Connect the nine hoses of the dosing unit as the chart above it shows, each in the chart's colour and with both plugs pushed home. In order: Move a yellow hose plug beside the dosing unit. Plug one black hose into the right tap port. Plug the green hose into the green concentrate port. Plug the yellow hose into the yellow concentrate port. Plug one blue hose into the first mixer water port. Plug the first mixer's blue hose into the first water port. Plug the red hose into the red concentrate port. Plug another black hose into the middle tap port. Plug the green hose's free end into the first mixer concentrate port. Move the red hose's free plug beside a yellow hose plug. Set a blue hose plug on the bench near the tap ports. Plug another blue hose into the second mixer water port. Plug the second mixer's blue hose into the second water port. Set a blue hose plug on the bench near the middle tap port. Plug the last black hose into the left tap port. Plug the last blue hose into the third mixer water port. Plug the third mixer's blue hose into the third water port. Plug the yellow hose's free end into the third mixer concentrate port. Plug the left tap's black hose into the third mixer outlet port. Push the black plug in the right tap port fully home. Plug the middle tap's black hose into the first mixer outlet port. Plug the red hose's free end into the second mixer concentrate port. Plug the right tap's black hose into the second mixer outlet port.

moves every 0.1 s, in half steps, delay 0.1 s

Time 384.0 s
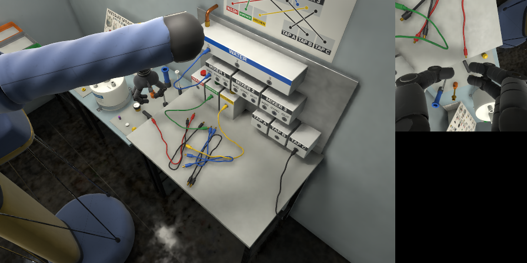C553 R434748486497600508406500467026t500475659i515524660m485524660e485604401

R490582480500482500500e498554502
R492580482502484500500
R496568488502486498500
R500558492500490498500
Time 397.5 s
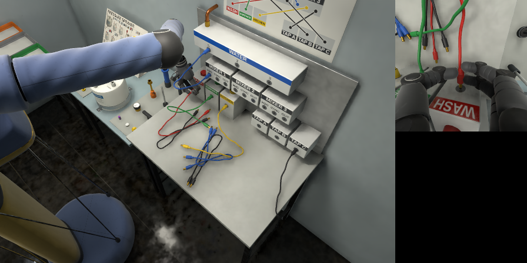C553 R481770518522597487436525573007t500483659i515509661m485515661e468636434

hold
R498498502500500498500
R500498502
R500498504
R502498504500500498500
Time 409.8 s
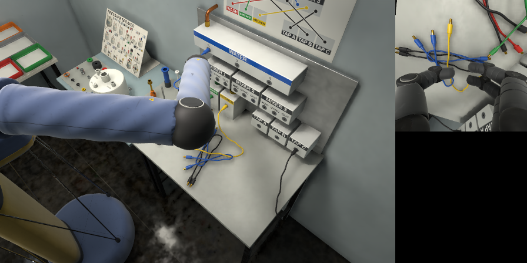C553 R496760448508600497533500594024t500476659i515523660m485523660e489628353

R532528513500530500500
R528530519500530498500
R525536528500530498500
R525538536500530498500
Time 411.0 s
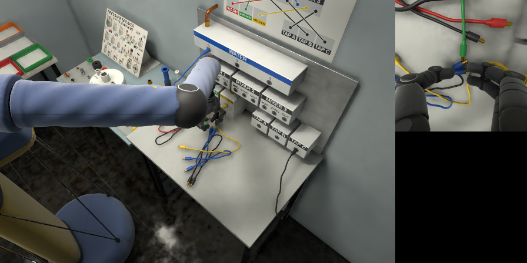C553 R504780469505600493577501563023t500476659i515520659m485523660e485644380

R481498526i500504502
hold
Ri500505501
hold
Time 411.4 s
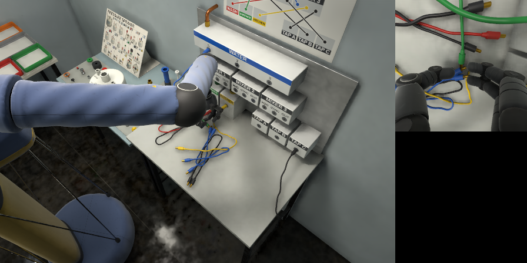C553 R501780474505600494578500563023t500476659i515520660m485523660e484645383

R498496500498498500500i500502500
hold
Ri500499500
Ri500499500
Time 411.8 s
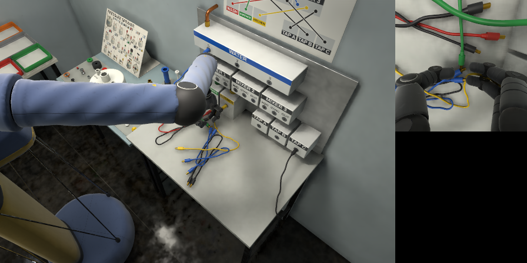C553 R501780474505600494578500563024t500476659i515524661m485521660e484645384

Rm500502501
Rm500503501
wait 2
R494498500
R492498498m500504501
R492498496
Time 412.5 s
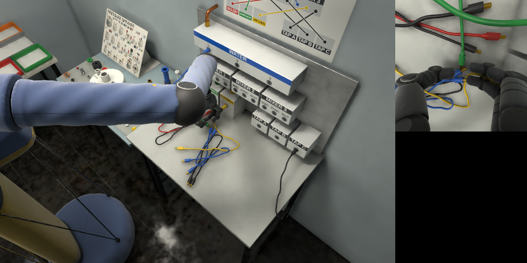C553 R501780474505600493578500563024t500476659i515523661m485522660e484645384

R492498496
R492498496
R490498496
Rm500499500
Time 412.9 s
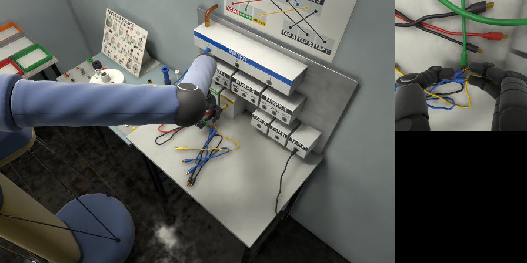C553 R500780473505600493578500563026t500476659i515523661m485525661e484645383

hold
Rm500497499
Rm500496499
hold
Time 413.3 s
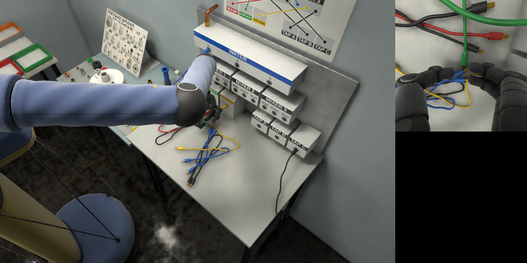C553 R500780473505600493578500563026t500476659i515523660m485526661e484645383

Rm500495499
hold
Rm500496499
Rm500496499
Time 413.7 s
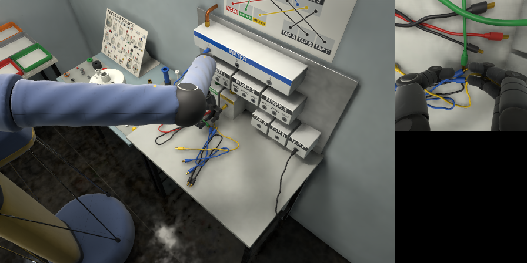C553 R500780473505600493578500563025t500476659i515523660m485523660e484645383

hold
hold
hold
hold
hold
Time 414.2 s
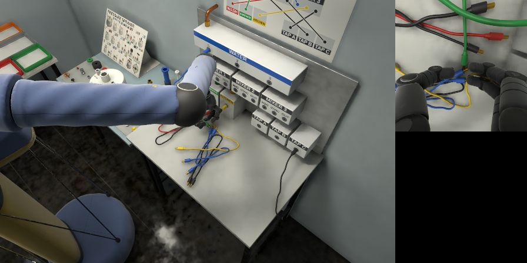C553 R500780473505600493578500563024t500476659i515523660m485522660e484645383

Rm500498499
hold
hold
hold
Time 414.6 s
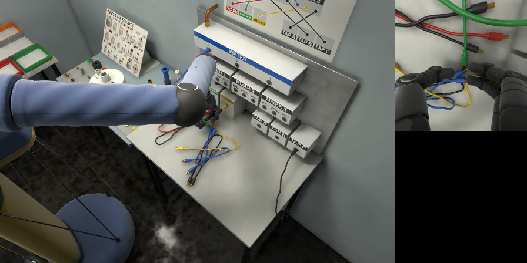C553 R500780473505600493578500563024t500476659i515523660m485522660e484645383

R494498498
R496494496500498498500
R496490492m500499500
R496488492502496496500
R498486492
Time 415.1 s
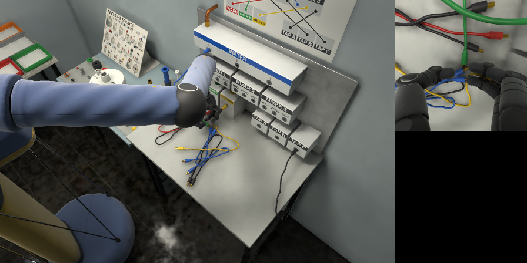C553 R500779472506600494578499563024t500476659i515523660m485522660e484644381

R498486494502498498500
R500486496502500498500
R498486496502500496500e502492494
R496486498502500496500m500501500
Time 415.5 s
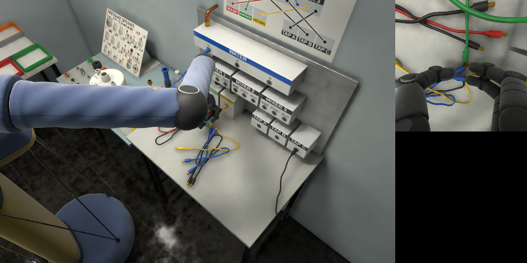C553 R500777471508600495577497564024t500476659i515523660m485521660e485643378

R496486498
R496486496502500498500
R496484498502500496500
R496486498502500496500
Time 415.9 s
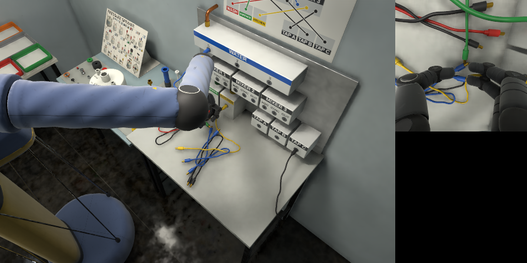C553 R500775471510599497577494564024t500476659i515523660m485522660e486641376

R498490498
hold
hold
hold
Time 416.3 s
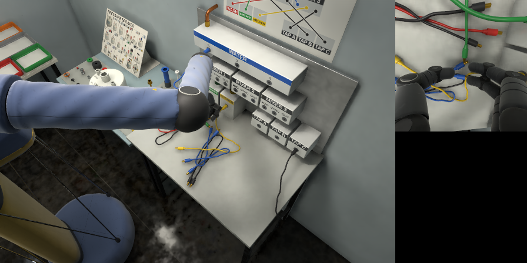C553 R500773470512599498576492564024t500476659i515523660m485522660e486640375

hold
hold
R496496500
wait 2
R496496496500496500500t500501500i500499499
R492496490500490502500t500504498i500497498m500497499
R490494482498486502500t500503500i500496500m500497500
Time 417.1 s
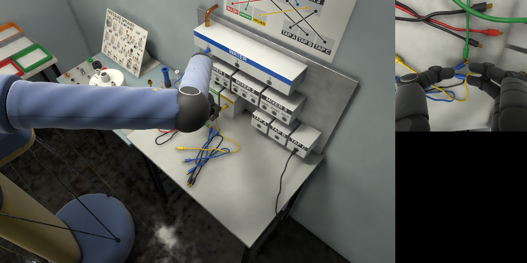C553 R500773470512599498575493566024t500476659i515523660m485522660e486640374

R486494478498482502500t500503499i500497499m500498499
R483492472496476504500t500506497i500495498m500495498
R479492466496470504500t500499500i500499500m500499500
R477494468496470504500t500503499i500497499m500496499e504486480
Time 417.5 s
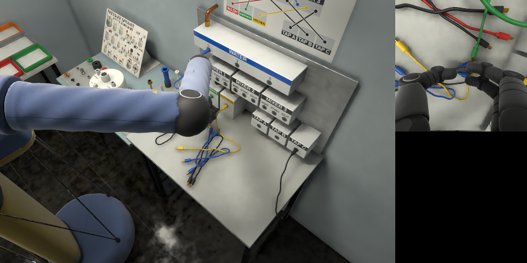C553 R497772464510600498564496577014t500482656i515518658m485518658e487639370

R475496470496470502500t500498501i500501501m500501501
R476492476496470502500t500503499i500497499m500498499
R474494481498468502500t500498502i500501502m500502502
R472496485498468502500
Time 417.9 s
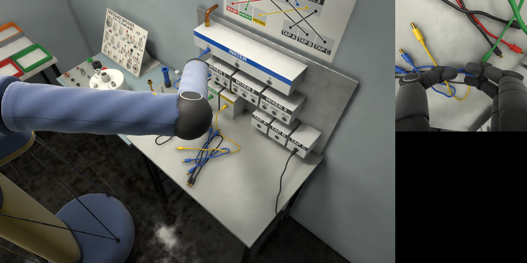C553 R492771459509600497545499589013t500482657i515517659m485517658e488636365

R470496485498470500500t500498502
R468496489498470500500i500501500
R468498489498468500500e502492492
R468498491500468500500
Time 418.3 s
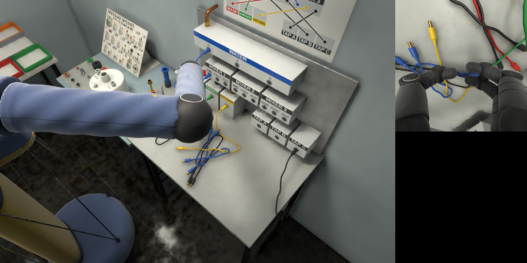C553 R486771456509600498523500597016t500480659i515518660m485518660e488635362

R470498493500470500500
R468498495500470500500
R468496497500470500500
R468496499500468500500
